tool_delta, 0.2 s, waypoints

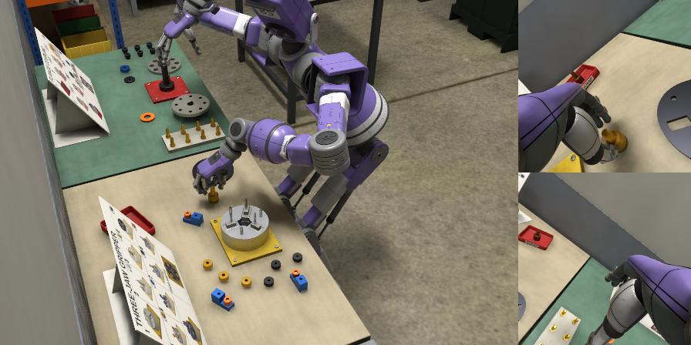R -267 880 1647, 0 100 0, -90 0 -43, 96, tips 15 -12 123, 21 106 124, 4 106 125, -13 107 122. L -168 1155 1329, 0 100 0, 96 0 29, 36, tips 15 -21 124, 24 -72 126, 6 -72 125, -10 -41 66. Base. Camera 1211, -1 64 77, 100 2 0

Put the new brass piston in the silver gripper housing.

R500500499500500500500 L500500500500500499488t500495500i500508500m500507500r500500500 B500500500
